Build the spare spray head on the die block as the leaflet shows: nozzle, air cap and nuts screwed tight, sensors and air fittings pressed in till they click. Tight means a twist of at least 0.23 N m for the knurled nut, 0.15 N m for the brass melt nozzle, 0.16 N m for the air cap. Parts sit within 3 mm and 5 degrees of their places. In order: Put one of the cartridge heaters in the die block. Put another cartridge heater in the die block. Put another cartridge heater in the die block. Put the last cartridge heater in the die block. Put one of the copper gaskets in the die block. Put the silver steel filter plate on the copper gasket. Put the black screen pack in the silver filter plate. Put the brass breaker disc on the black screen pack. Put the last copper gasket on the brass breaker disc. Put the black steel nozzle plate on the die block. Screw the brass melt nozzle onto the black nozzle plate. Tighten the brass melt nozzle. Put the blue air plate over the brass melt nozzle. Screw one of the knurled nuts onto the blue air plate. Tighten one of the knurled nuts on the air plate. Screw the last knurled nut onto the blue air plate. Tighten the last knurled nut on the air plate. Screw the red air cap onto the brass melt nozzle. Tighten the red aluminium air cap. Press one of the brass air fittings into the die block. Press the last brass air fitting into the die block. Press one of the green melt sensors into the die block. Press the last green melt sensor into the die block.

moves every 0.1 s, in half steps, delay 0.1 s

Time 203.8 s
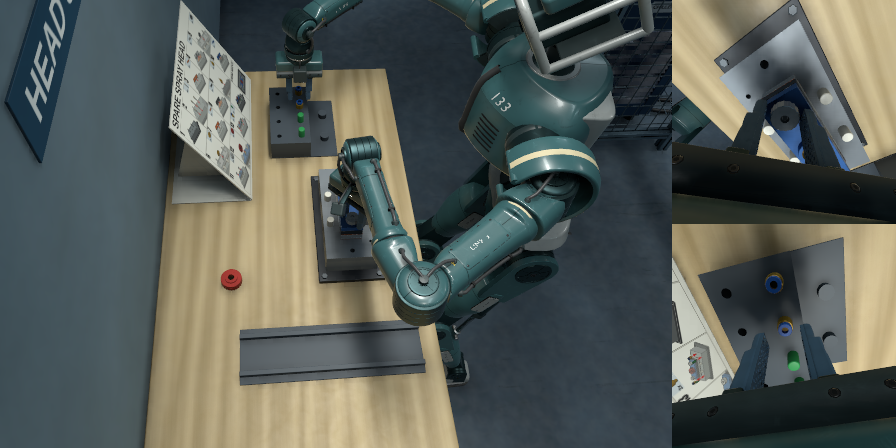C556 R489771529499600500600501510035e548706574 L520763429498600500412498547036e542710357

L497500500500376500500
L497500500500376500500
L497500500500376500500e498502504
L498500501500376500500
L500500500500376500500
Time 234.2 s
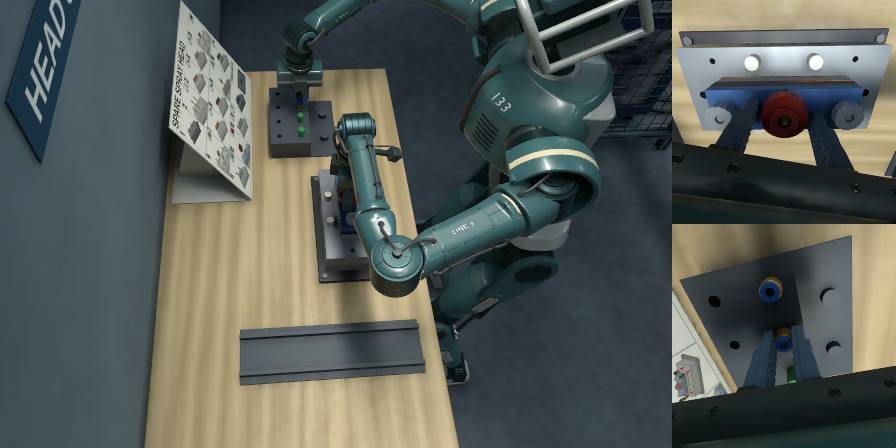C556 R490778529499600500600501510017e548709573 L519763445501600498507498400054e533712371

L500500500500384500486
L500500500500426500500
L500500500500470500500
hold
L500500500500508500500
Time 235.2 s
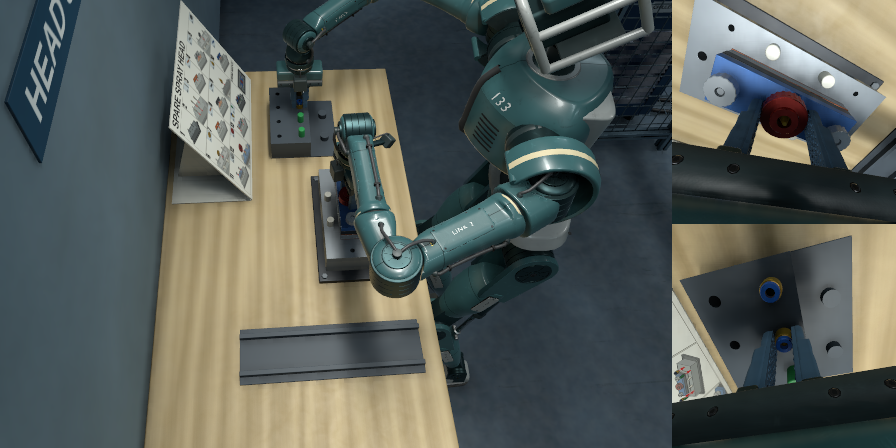C556 R490778529499600500600501510017e548709573 L519764445501600498511498401045e533712371

L500500500500616500500
L500500500500616500500
L500500500500616500500
L500500500500616500500
L500500500500616500500
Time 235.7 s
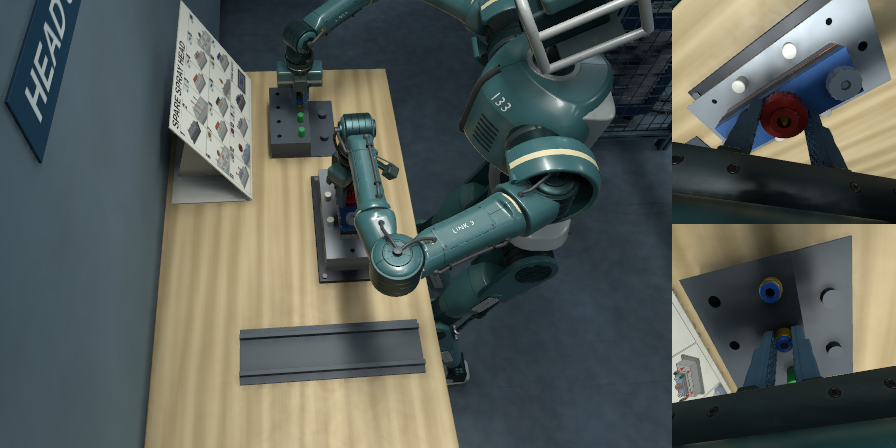C556 R490778529499600500600501510017e548709573 L519764444499600498420498440045e533711371

L500500500500616500500e500490497
L500500500500614500500
L500500500500616500500
L500500500500616500500
L500500500500614500500
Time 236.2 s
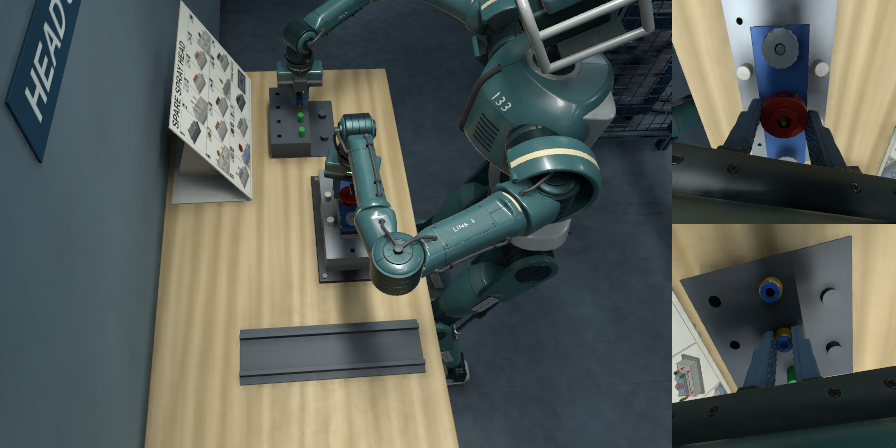C556 R490778529499600500600501510017e548709573 L518764444497600500408498539045e533710371

L500500500500614500500
L500500500500616500500e498490504
L500500500500618500500
L500500500500616500500
L500500500500616500500
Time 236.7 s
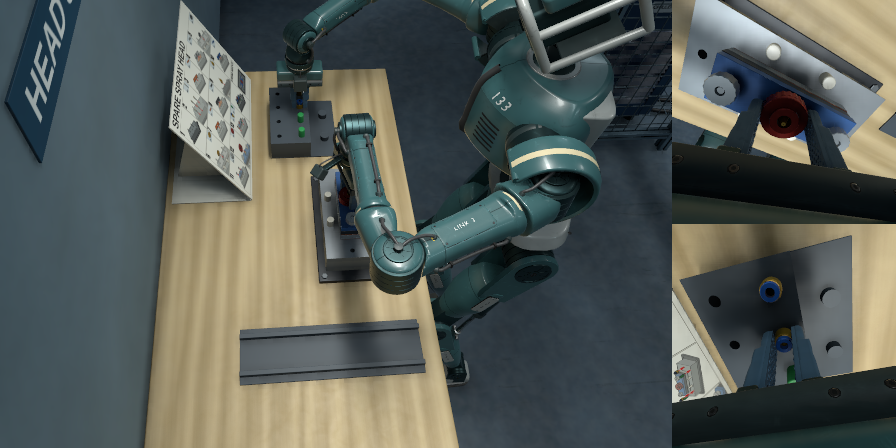C556 R490778529499600500600501510017e548709573 L518764445499600502486498599045e533708371

L500500500500618500500
L501500502500610500500
L501500502501572502500e500490497
L503500500500530500500
hold
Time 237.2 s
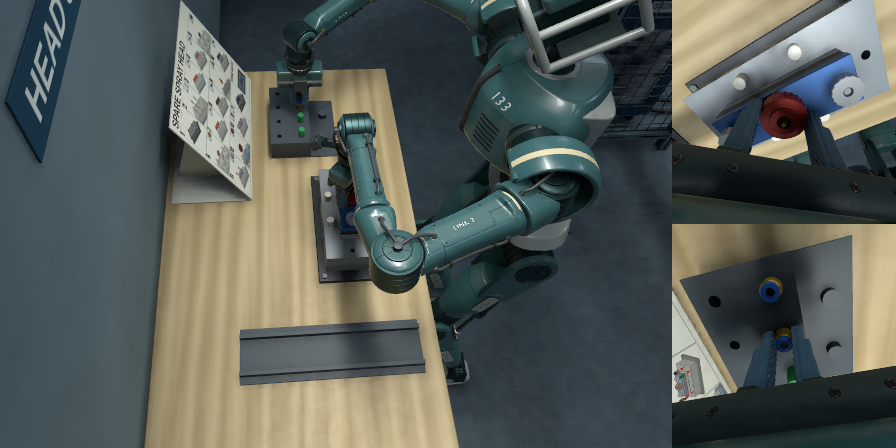C556 R490779529499600500600501510017e548710573 L518764445500600502563498578045e533707371

hold
L500500500500522500500
L503500500500540500500
L500500500500532500500
hold
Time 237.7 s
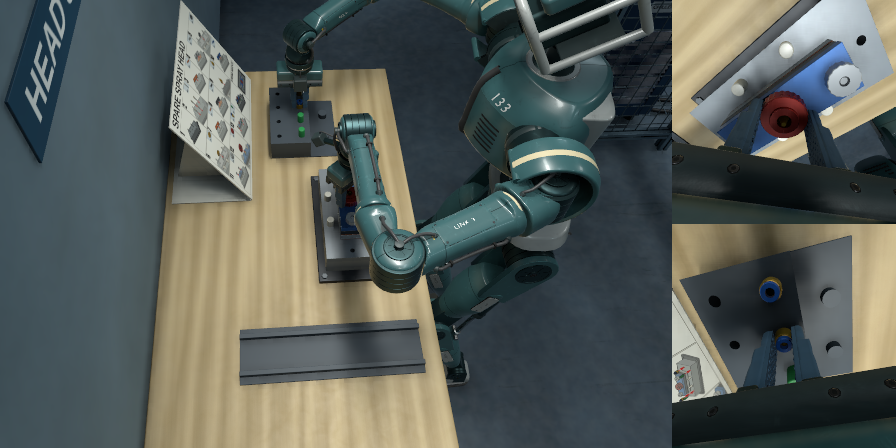C556 R490778529499600500600501510017e548710573 L519764445501600502575498566045e533707371

hold
hold
R500482500 L501500502500502500514
R500460497 L501496502500502500509
R503436482 L501482502
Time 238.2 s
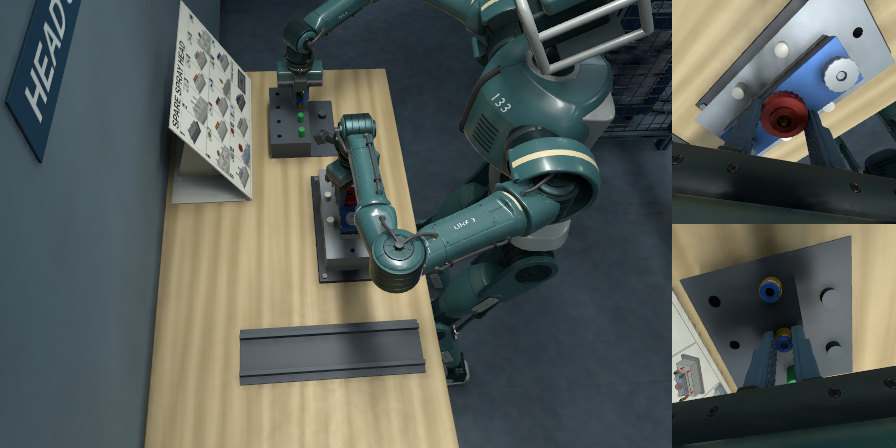C556 R490776529499600500600501510017e548708574 L519764445501600502577498564050e533707371

R511426461 L500466497
R524434429 L500460482
R531452404e471474467 L499462462500494500526e508492485
R535468385e462478451 L499468432500478500500e534484441
R537478375 L503480405502462499500e557482416
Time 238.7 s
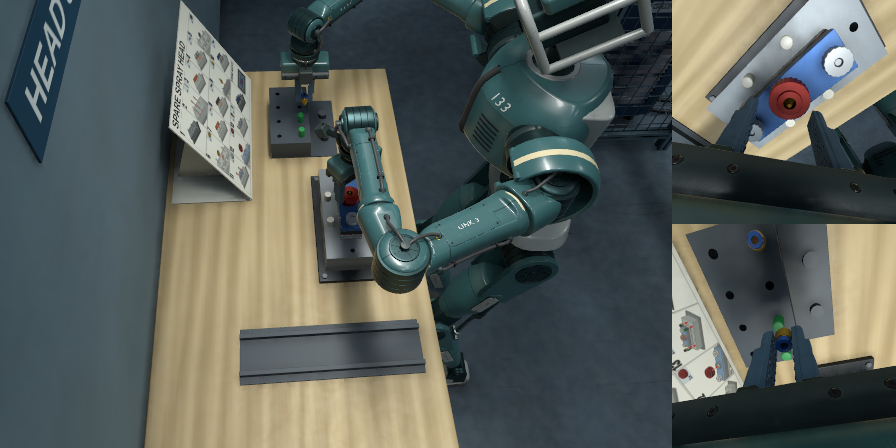C556 R495761513499600501600501510017e543701567 L519755440501600501575498566059e536704365

R539482368 L502488387501450502500
R539482368 L503496381500444500500
R536480371 L503500378499440498500
R538480372 L503502375499440498500
R536478371 L505500374500442500500
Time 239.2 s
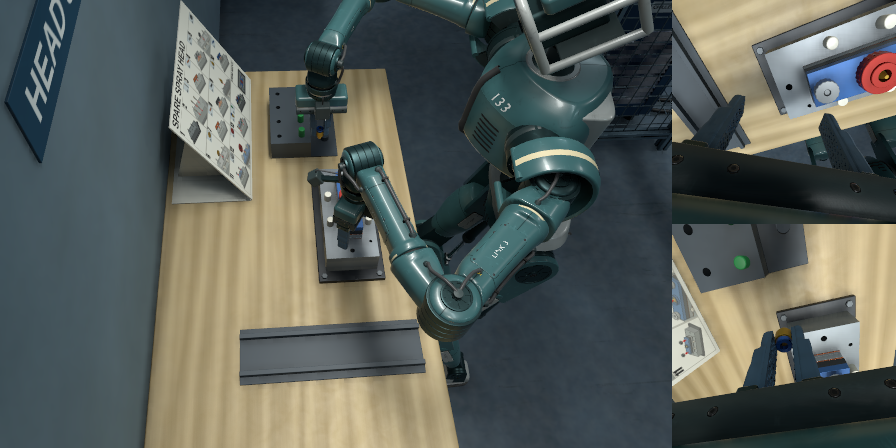C556 R504756479499600501600501510017e532699546 L519753410500600503537497593080e558703342

R536480371 L506498373500442500500
R536480371 L506498373500442500500
R536482374 L505500377497442500500
R536482374 L501500382497444500500
R533486373 L499498389499450498500
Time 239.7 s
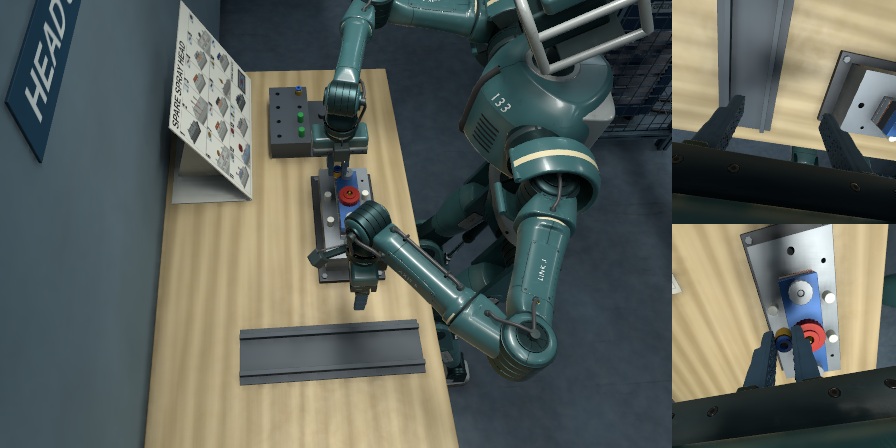C556 R514751446500600501600500510017e528696516 L520753377499600502485498599080e582704331

R529506387 L500498408500464500500
R524530405 L499500429498480501500
R518556432 L500500455498492501500
R513574451 L501500473
R508580472 L500500487
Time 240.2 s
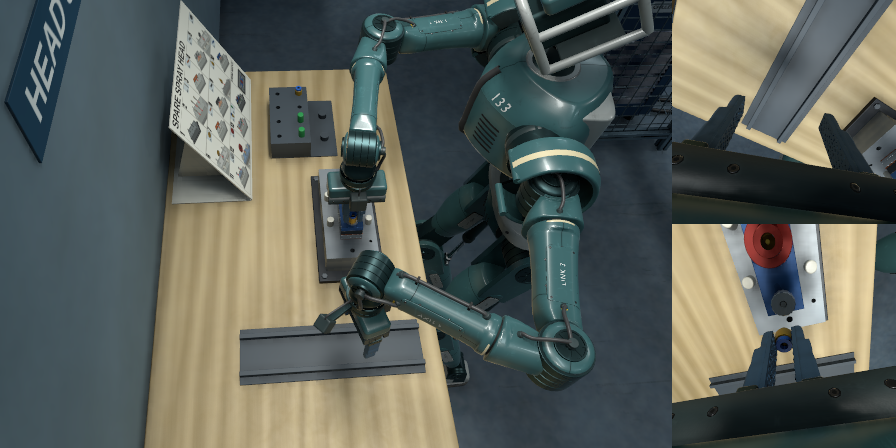C556 R521757421500600501600500510017e532701493 L520753358498600502462497593080e590704329

R504574486
R500552497 L500500500
R499530498
R500512500
hold
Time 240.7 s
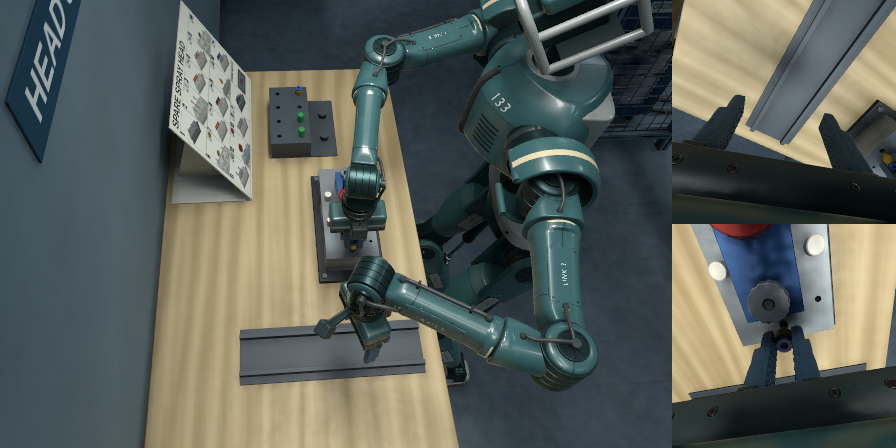C556 R521771418499600500600501510017e533708491 L520753357498600502462498593080e591704329

R500500500
hold
hold
R500502503503500500500
R500504503506500498500
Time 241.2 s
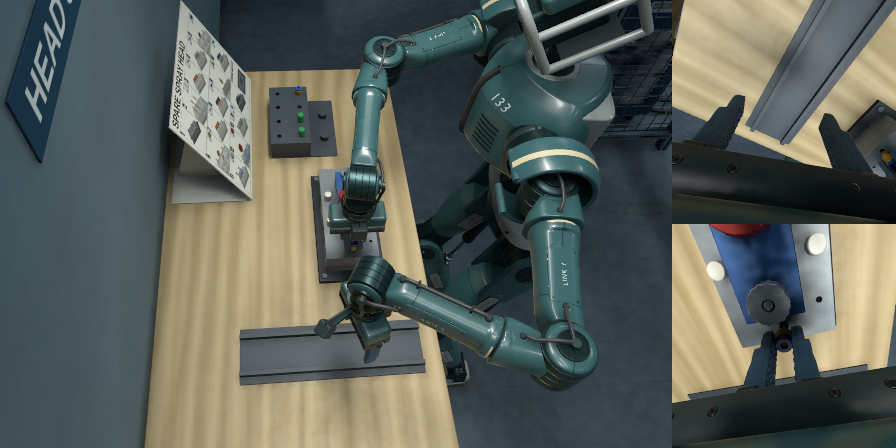C556 R521771418499600500600501510017e533708491 L520753357498600502462498593080e591704329

R500504503
hold
R500504503
R500508500
R500512500
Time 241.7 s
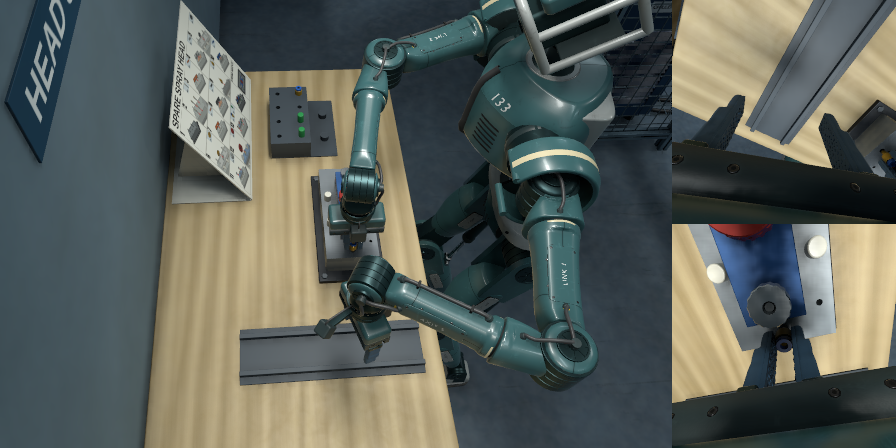C556 R521773418500600503600499510017e534708490 L520753357498600502462498593080e590704329

R502512499
hold
R500502500
hold
hold
R500508500
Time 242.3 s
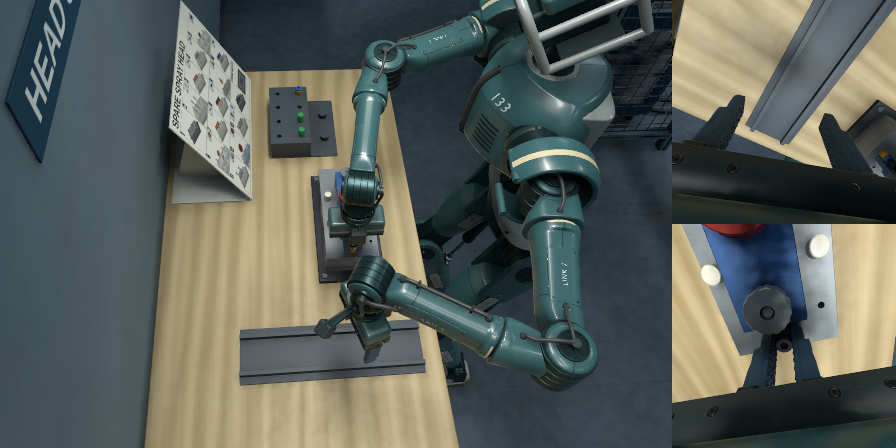C556 R521774418500600503600499510017e534709490 L520753357498600502462498593080e591704329

R500516500
R502514499
hold
hold
R500502500
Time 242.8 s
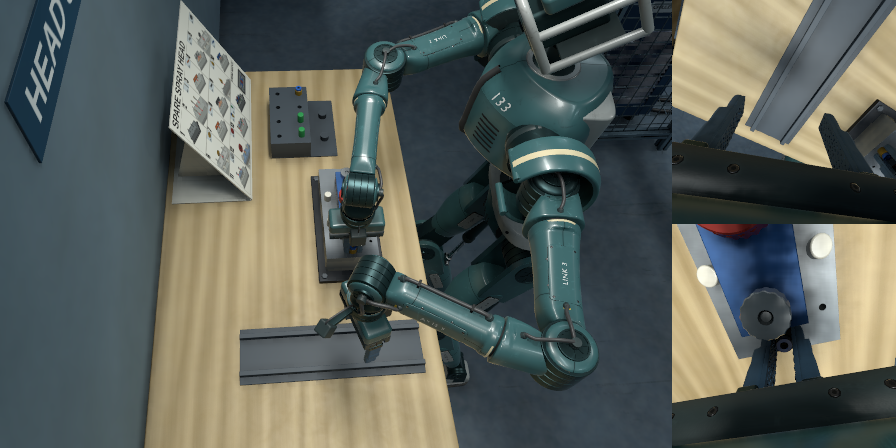C556 R521776418500600503600500510017e534710490 L520753357498600502462498593080e590704329

R500498500
R500496500
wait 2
R500498500
R500502500500500500514
hold
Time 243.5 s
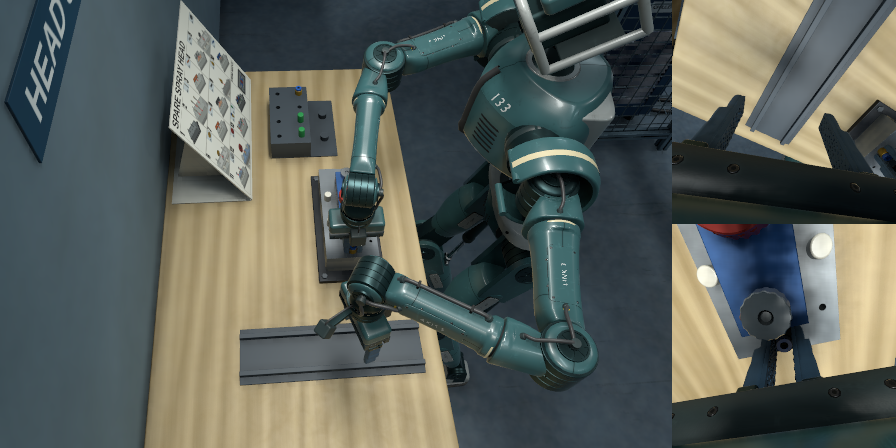C556 R521776418500600503600500510017e534710490 L520753357498600502462498593080e591704329

hold
hold
hold
hold
R500482500
R498460501
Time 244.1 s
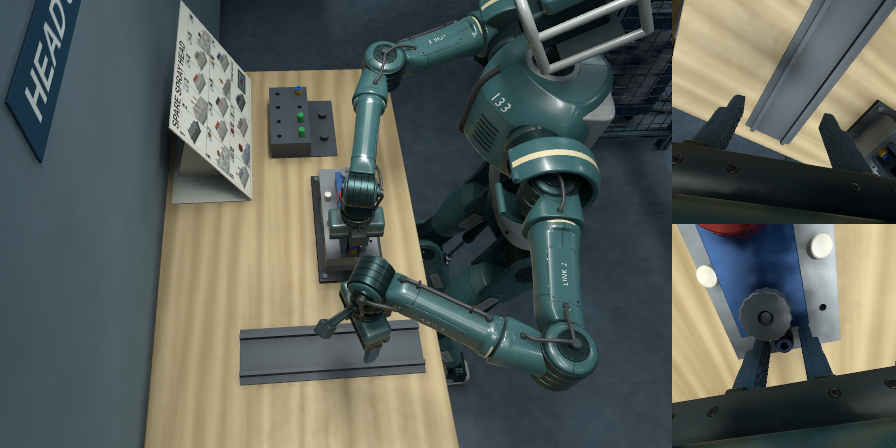C556 R522776418500600503600500510031e534709490 L520753357498600502462498593080e591704329

R497428508500506500500
R494410518500512500504
R489416539501526502500
R483440563501544502500
R475468590500564500500
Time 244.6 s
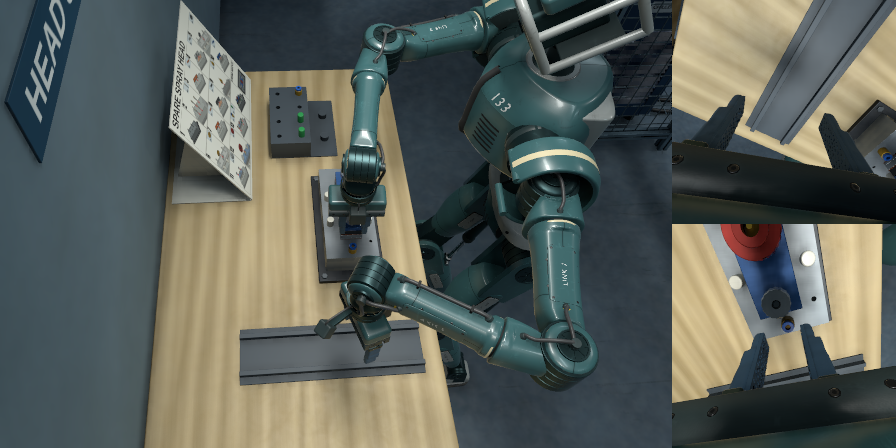C556 R520757424499600503600501496035e531699499 L520753357498600502462498593080e591704329

R470490608498578501500
R466506622500586503500
R462514628501592502500
R464518629500594500500e504496618
R465518628500594500500
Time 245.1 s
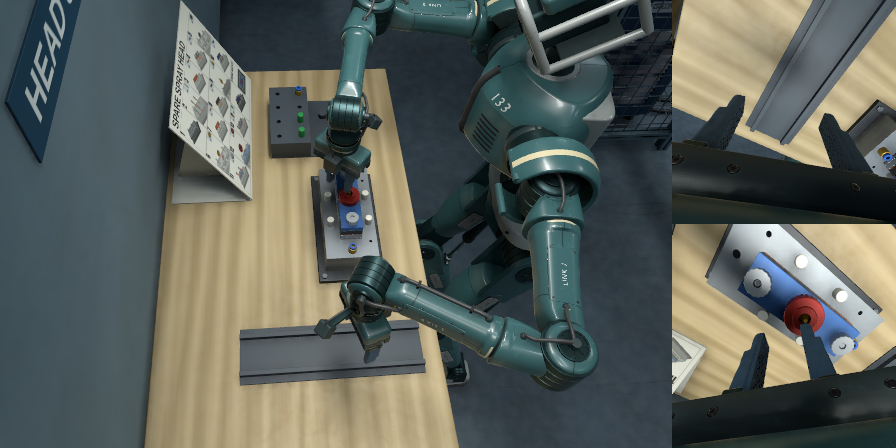C556 R511756453500600502571502430035e528697529 L520753357498600502462498593080e591704329

R464518629500596500500
R465520631500596500500
R467518629500594500500
R467514629501594502500
R467514629501594502500
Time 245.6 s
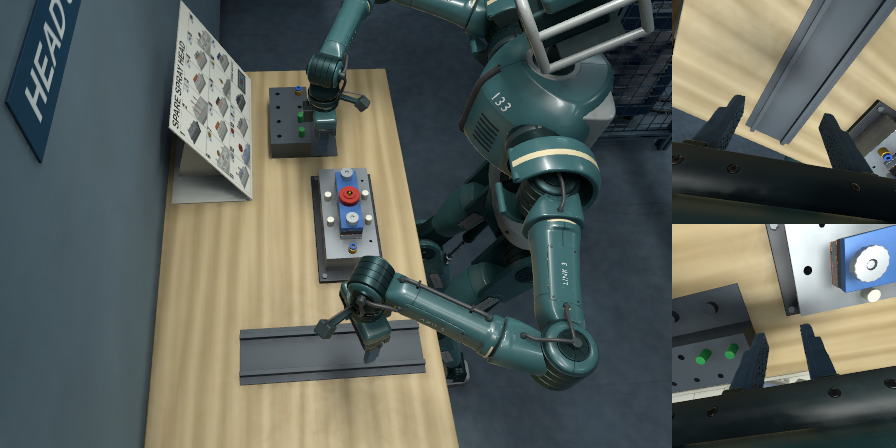C556 R502761487501600501493501400035e536698556 L520753357498600502462498593080e591704329

R467516629500594500500
R468516628500594500500
R465516628500592500500e544502557
R466516622500584500500
R468518615501572502500
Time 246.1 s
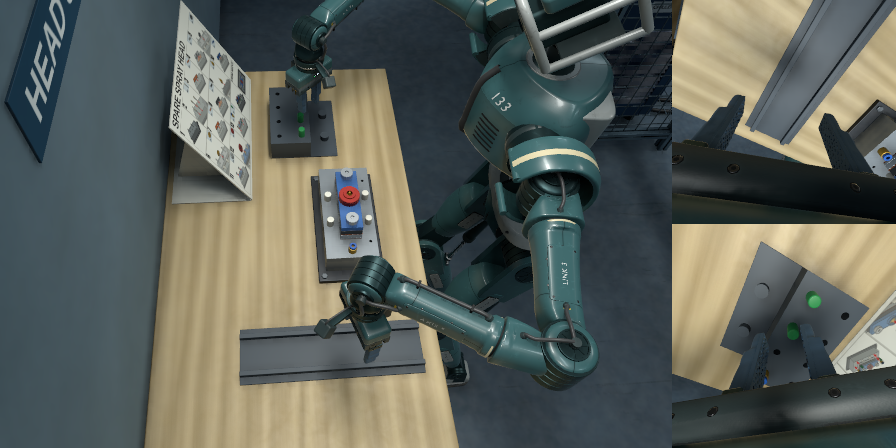C556 R492765521501600500421501439035e548700573 L520753357498600502462498593080e591704329

R476522598501546502500
R482520574500524500500
R488518545500508500500
R494514521
R499508508
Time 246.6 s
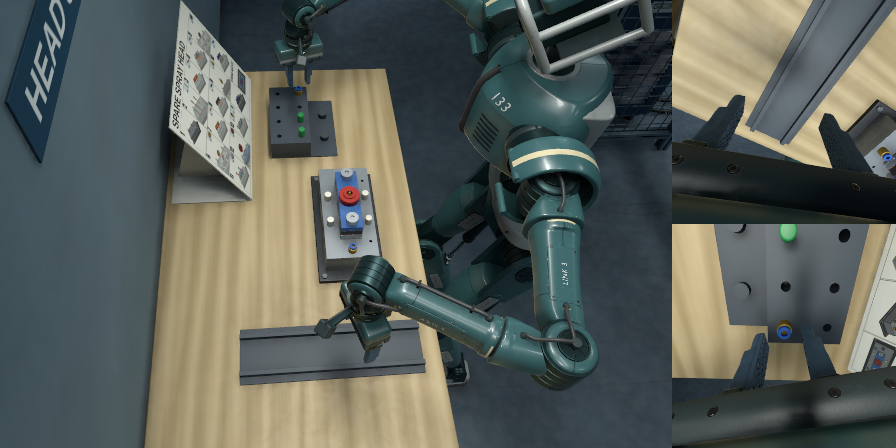C556 R487770540501600499406501465035e552703578 L520753357498600502462498593080e591704329

R500502503
hold
hold
R502516499
R502532499
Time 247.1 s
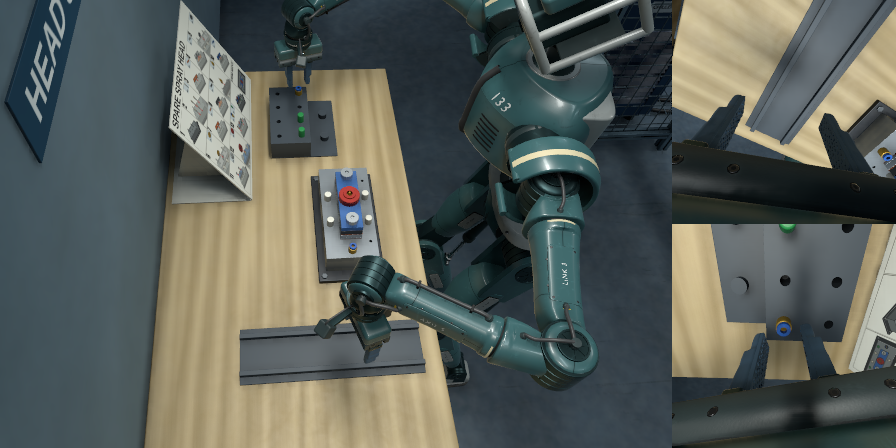C556 R487772541500600500406500465035e552703578 L520753357498600502462498593080e591704329

R500540500
R500534500
R500520500
hold
hold
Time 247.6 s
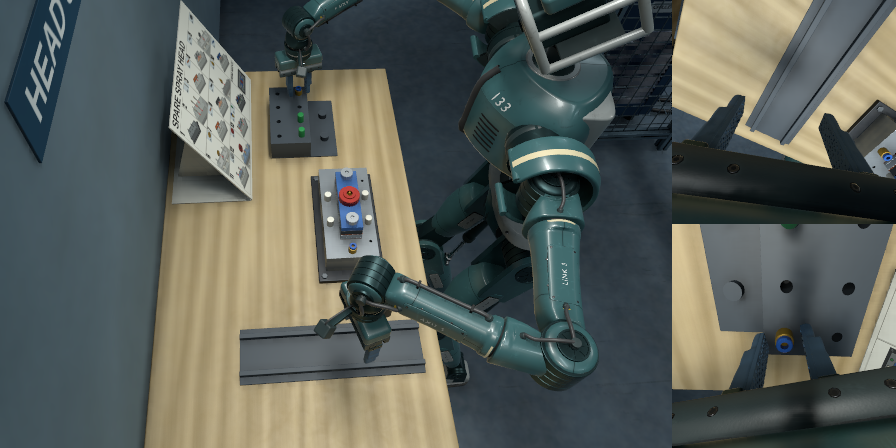C556 R487779541501600500406500465035e552706577 L520753357498600502462498593080e591704329

R500500500500500500465
hold
hold
hold
hold
hold
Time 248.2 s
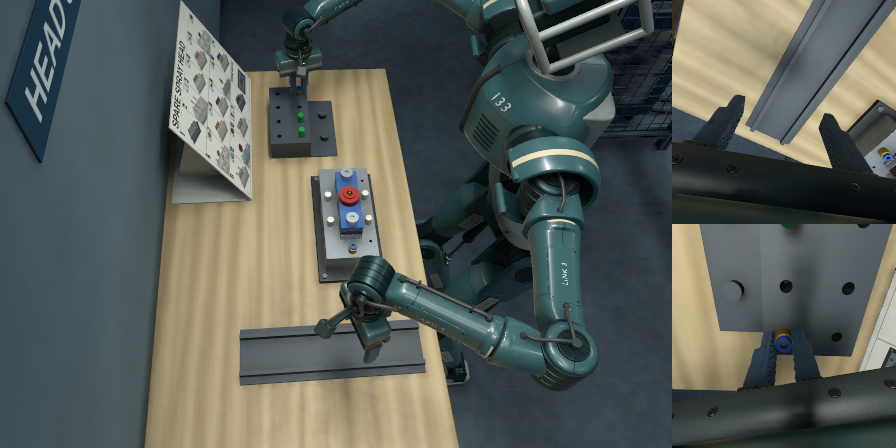C556 R487779541501600500406500465017e552706577 L520753357498600502462498593080e591704329

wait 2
R500482500
R502466496
R509462477
R519472455
R529480427
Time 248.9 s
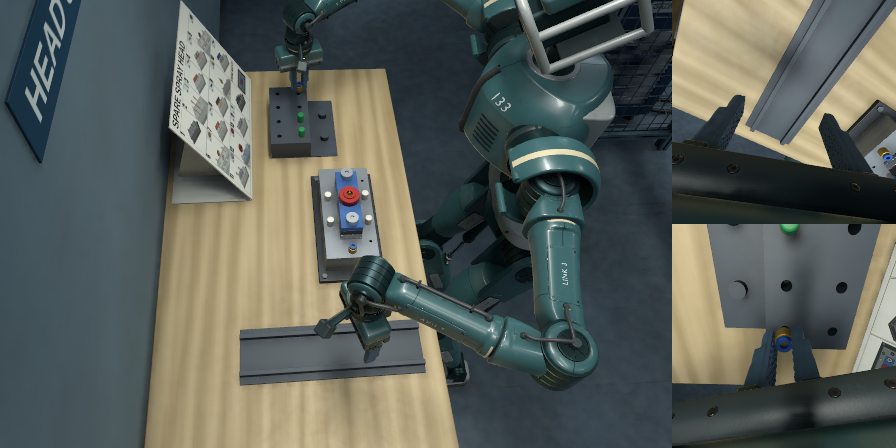C556 R488773538500600500406500465016e552704577 L520753357498600502462498593080e591704329

R536488408e479488479
R542494395e472488471
R543496394e470494468
R543498394e466496461 Le500500500
R543498394
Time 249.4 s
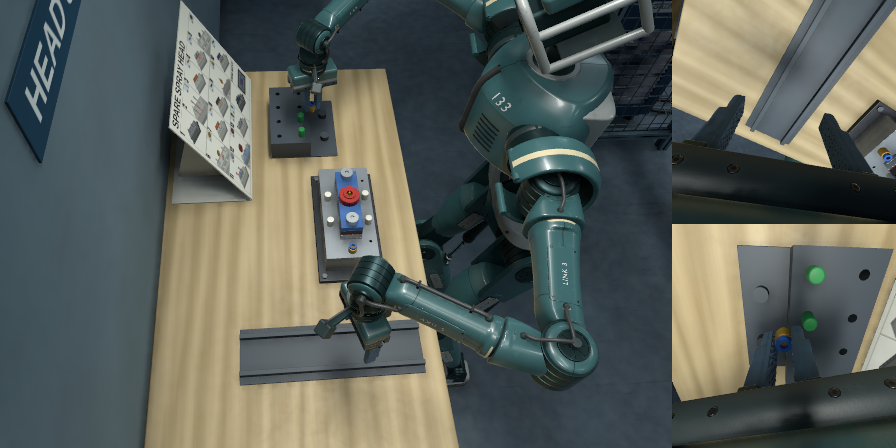C556 R498770513500600500406500465016e545701570 L520753357498600502462498593080e591703329

R542500395
R540494394
R546496397
R545496400
R542500408
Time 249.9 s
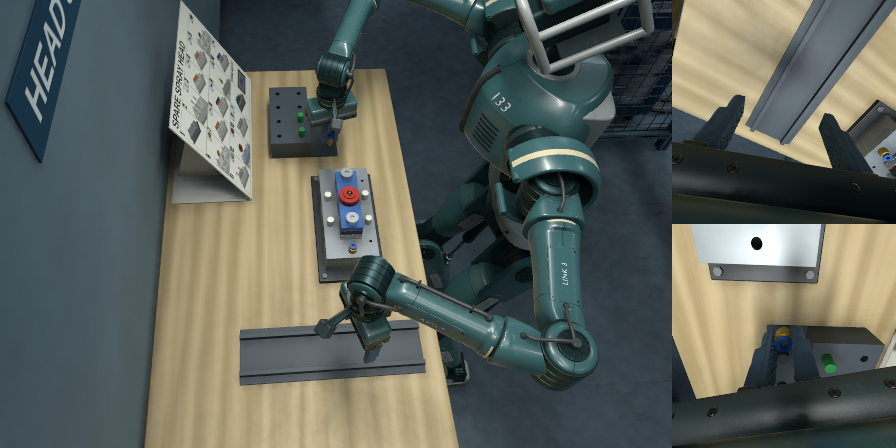C556 R510769486500600500406500465016e535701554 L520753357498600502462498593080e590704329

R533504422
R522510446
R512512471
R504510489
hold
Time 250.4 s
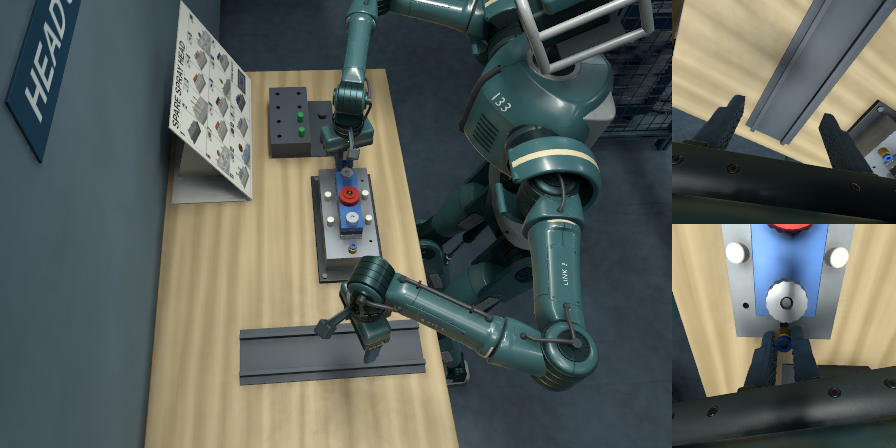C556 R516771471501600500406501465016e531703544 L520753357498600502462498593080e590704329

hold
hold
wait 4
R498502501
R498504501497500500500
R500508500
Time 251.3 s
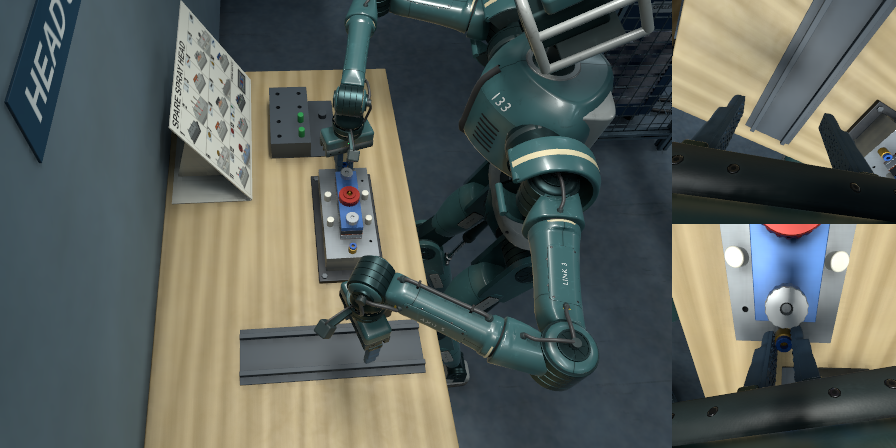C556 R516772471501600499406500465016e531704544 L520753357498600502462498593080e591704329

R500510500
R500512500
R500512500
R500510500
hold
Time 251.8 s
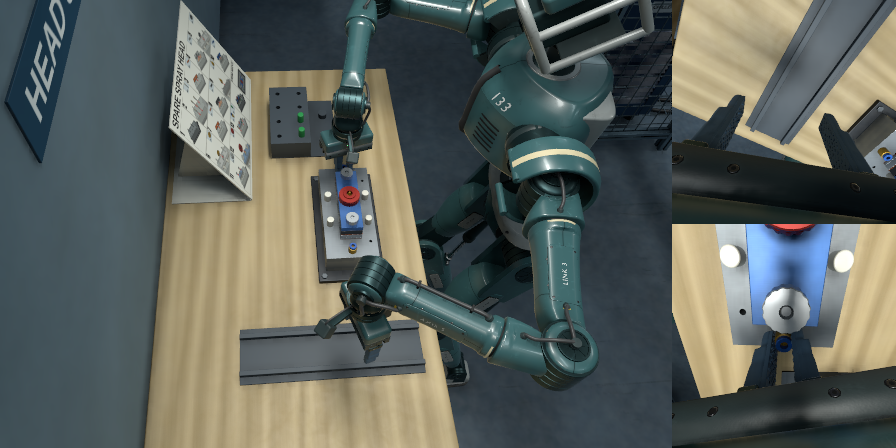C556 R516775471501600499406500465016e531705544 L520753357498600502462498593080e591704329

hold
hold
R500508500
R500514500e499498498
R500514500e500498500
hold
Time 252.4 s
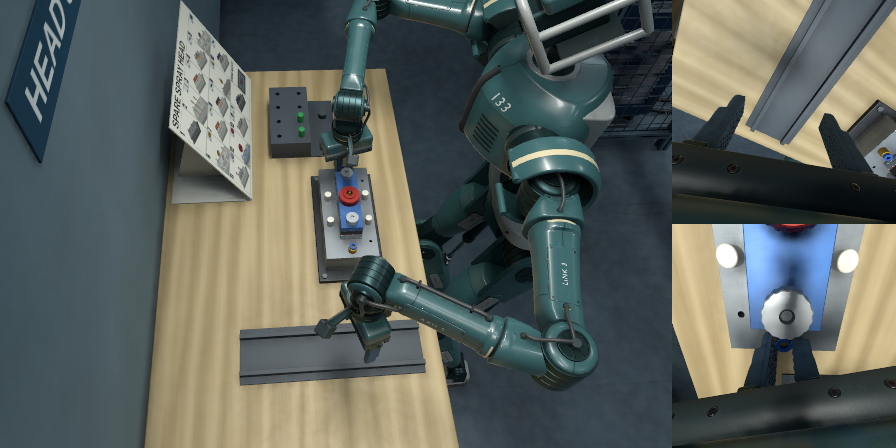C556 R516776471501600499406500465016e531705544 L520753357498600502462498593080e590705329

hold
hold
R500500500
R500496500
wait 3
R500498500
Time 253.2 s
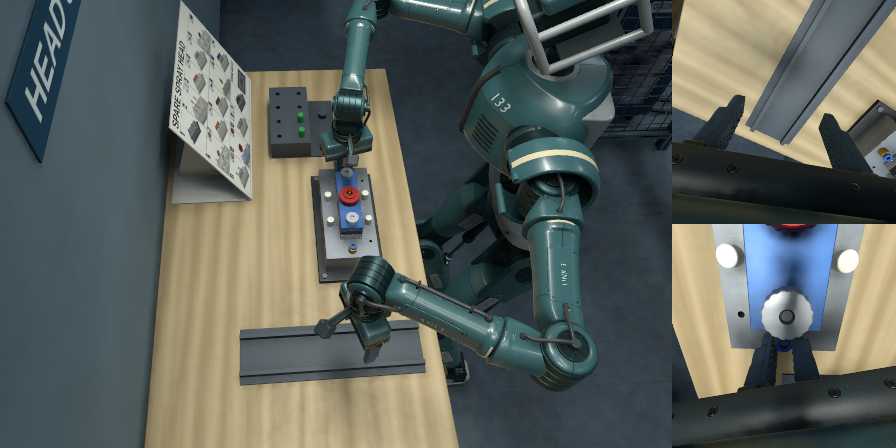C556 R516776471501600499406500465016e531705544 L520753357498600502462498593080e591704329

R500500500500500500515
hold
hold
hold
hold
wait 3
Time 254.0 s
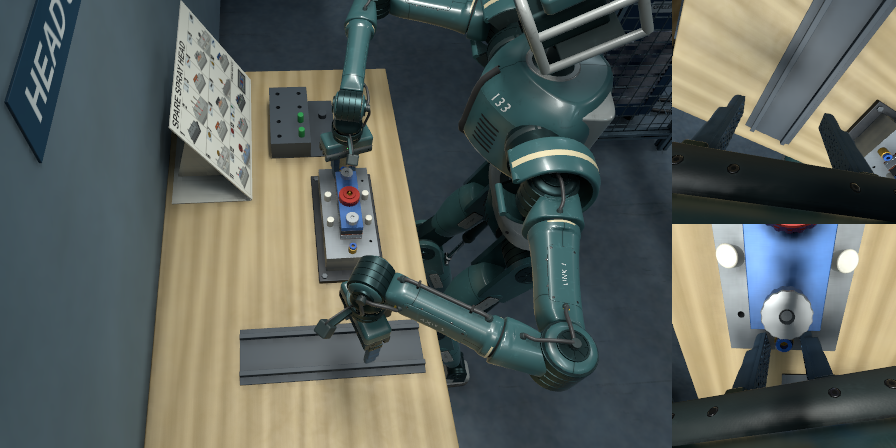C556 R516776471501600499406500465031e531705544 L520753357498600502462498593080e590704329

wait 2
R498482501500498500500
R497464505500492500500
R487454516500476500500
R480458528500454500500
R467466544500432500500
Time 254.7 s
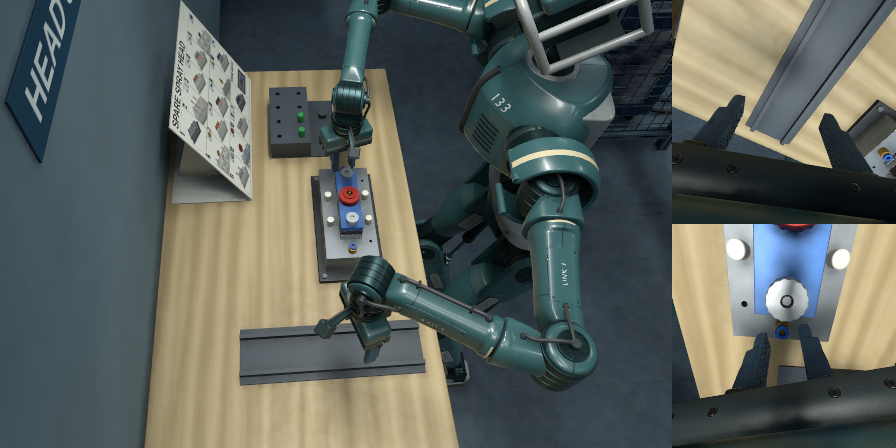C556 R514769473501600499411500454031e532701547 L520753357498600502462498593080e591704329

R458478555500418500500
R450490564501408502500
R447498567501404502500
R445504568501400502500
R444510567501402502500
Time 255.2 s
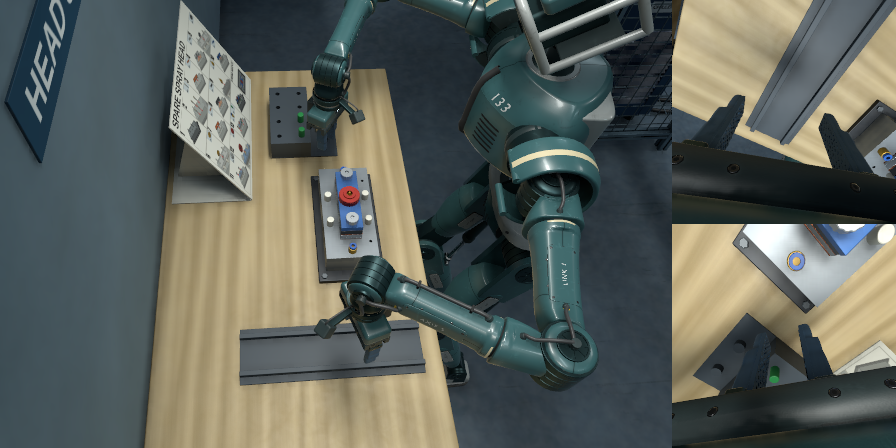C556 R503765488501600500469500405031e536701557 L520753357498600502462498593080e591704329

R446514566501408502500e514504525
R452518560501418502500
R464520544500446500500
R480520525500476500500
R491512511
